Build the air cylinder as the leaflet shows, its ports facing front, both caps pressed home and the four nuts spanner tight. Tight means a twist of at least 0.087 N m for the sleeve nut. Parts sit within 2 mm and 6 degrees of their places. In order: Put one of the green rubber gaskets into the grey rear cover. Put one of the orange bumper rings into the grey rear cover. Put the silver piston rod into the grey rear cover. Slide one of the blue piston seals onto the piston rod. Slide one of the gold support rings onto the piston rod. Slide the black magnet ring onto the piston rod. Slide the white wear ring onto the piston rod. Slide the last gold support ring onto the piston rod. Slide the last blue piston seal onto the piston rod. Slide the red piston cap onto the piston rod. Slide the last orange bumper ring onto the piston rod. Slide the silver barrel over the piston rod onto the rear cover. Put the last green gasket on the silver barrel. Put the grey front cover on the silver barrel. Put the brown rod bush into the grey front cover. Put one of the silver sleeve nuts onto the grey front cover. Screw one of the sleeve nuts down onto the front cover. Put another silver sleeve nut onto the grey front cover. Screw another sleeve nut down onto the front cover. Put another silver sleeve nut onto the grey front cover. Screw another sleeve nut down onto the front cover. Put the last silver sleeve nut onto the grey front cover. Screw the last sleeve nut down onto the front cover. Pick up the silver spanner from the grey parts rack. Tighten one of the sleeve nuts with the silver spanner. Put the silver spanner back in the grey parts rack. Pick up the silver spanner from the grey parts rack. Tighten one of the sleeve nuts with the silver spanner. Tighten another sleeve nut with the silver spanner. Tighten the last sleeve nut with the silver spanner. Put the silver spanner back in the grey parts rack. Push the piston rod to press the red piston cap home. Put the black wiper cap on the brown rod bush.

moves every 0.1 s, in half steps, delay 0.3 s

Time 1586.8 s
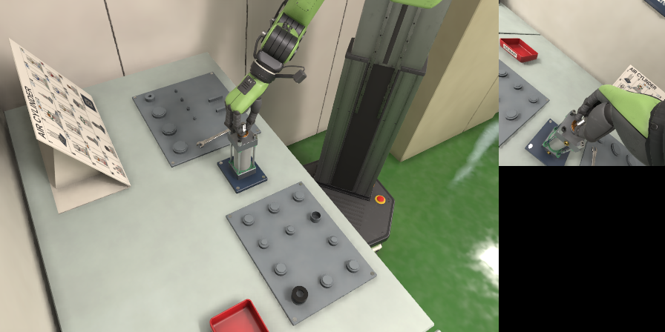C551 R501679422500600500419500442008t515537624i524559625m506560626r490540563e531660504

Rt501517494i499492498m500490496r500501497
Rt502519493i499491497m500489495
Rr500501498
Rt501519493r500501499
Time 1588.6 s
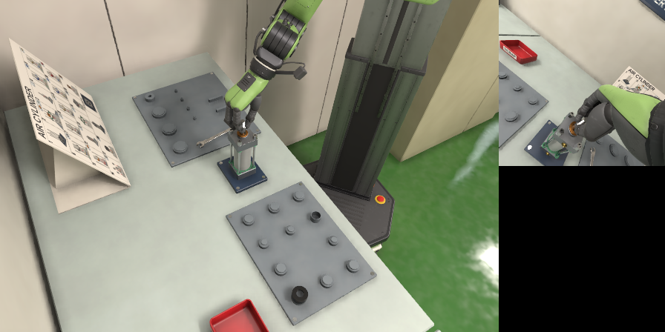C551 R500676422500600500419499442004t516539624i523557625m506559626r490542556e531657504

Rt500516494m500489495r500501500
hold
R503498500
R503494500
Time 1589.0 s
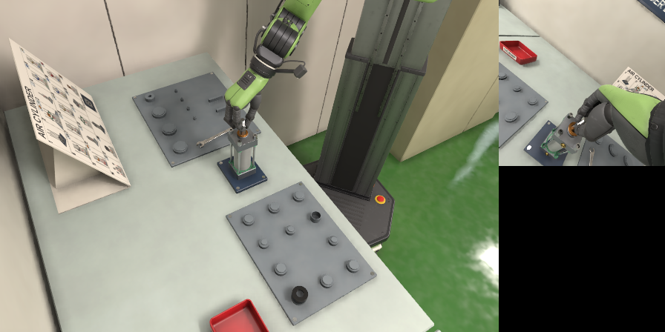C551 R500676422500600500419499442004t516539624i523557625m506559626r490542556e531657504

R503490500e500492497
R503488500t499515495e501488499
hold
R503498500
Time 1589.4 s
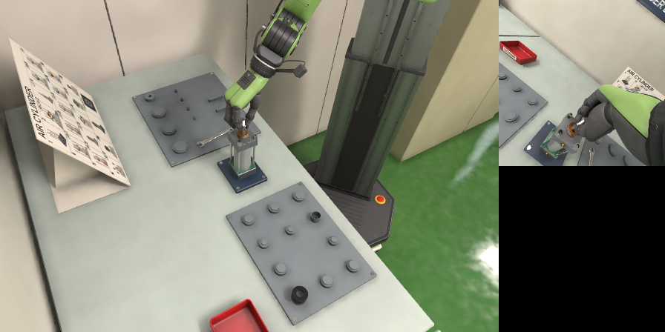C551 R500675422499600500419499442004t515539624i523557625m506559626r490543556e531656504

Rt500514495i499496499m500491496
Rt501512496
Rt501511496i499497499m500492496
Rt501510496
